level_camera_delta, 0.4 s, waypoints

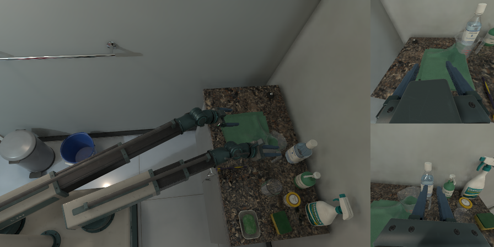R 497 987 360, 95 29 11, 12 0 -99, 23. L 322 1036 554, 82 50 28, 32 0 -95, 72. Camera 2075, 7 90 44, 100 -7 0

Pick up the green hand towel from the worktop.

R500510500500500500496 L500508500499499501500
